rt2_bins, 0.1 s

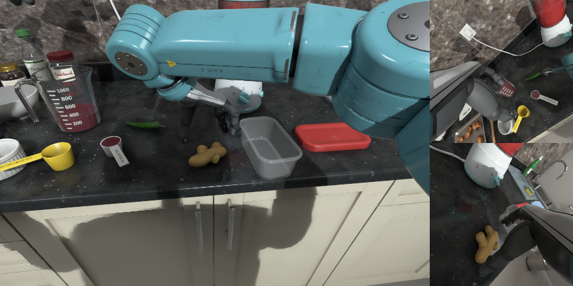R 601 -32 962, -1 0 -100, 49 -87 0, 96, tips 15 -13 123, 21 101 126, 4 106 125. L 570 210 1210, 0 0 -100, -100 0 0, 60, tips 15 -10 124, 21 -84 126, 4 -84 125. Camera 226 -9 1221, 80 -9 -59, -11 -99 0

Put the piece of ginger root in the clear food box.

0 128 128 128 128 128 128 0 128 128 128 128 128 128 128 128 128 128 128 128 128 128 128 97 128 128 128 128 128 128 128 128 128
